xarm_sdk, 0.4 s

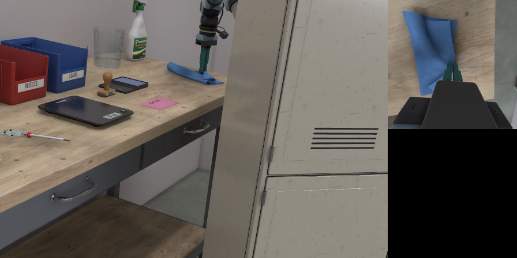R 139 -749 29, 0 0 -100, -90 -43 0, 3. Camera 894 1232 475, -34 -89 -31, -94 31 12
arm.set_servo_cartesian([139.4, -748.7, 28.9, 179.8, -0.2, -64.8])
arm.set_gripper_position(33)

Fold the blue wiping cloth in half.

arm.set_servo_cartesian([136.7, -749.9, 42.6, 179.8, -0.2, -64.8])
arm.set_gripper_position(591)
